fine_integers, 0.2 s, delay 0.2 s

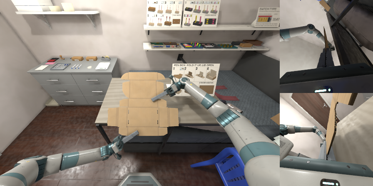R 595 -96 148, -37 88 -29, 62 0 -79, 3. L 421 22 2, 38 -85 37, 69 0 -72, 2. Base. Head 0 43. Camera 138 0 640, 73 0 -68, 0 -100 0
59458,-9554,14805,-16395,-9014,-1445,268,42120,2224,171,1812,13880,-17469,202,0,0,0,11,7493

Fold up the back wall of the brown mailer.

61378,-9455,13540,-16416,-9747,-2254,40,42847,2236,955,-1224,16271,-18367,38,1,0,2,1,7496
